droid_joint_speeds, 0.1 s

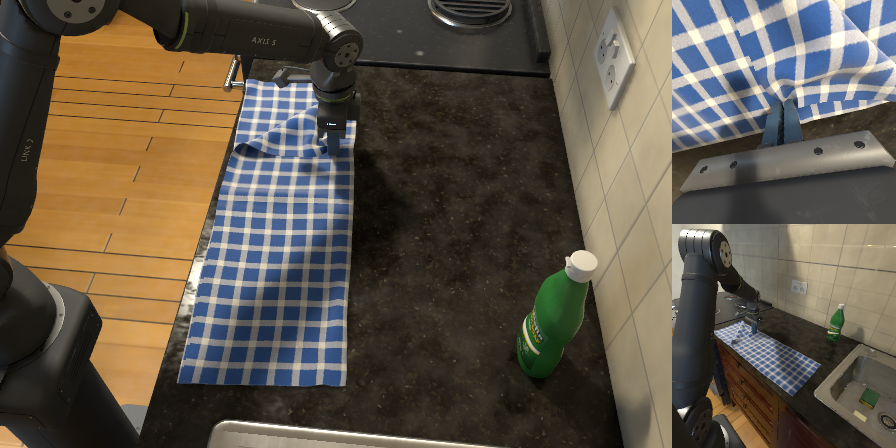R joints 52 42 75 1 62 35, 394 -474 15, 2 0 -100, 100 4 2, 4. Camera -415 -554 790, 63 6 -77, 10 -100 1

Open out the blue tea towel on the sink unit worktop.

[0.00, 0.00, 0.00, 0.00, 0.00, 0.00, 1.00]
